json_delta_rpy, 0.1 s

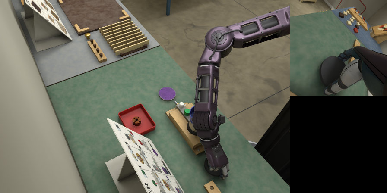R 475 -36 24, 0 0 -100, 0 100 0, 71, tips 13 -3 105, 20 81 106, 5 80 105, -8 34 51, -18 34 46. Base. Camera 871 156 861, -31 -55 -78, -87 49 0

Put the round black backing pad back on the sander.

{"arm": {"position": {"x": 0.1, "y": 0.1, "z": 4.9}, "rotation": {"roll": 0.0, "pitch": 0.0, "yaw": 0.5}, "grip": 0.69, "ring": {"ring_x": 0.1, "ring_y": 0.0, "ring_z": -1.8}, "little": {"little_x": -0.2, "little_y": 0.3, "little_z": -1.8}}}
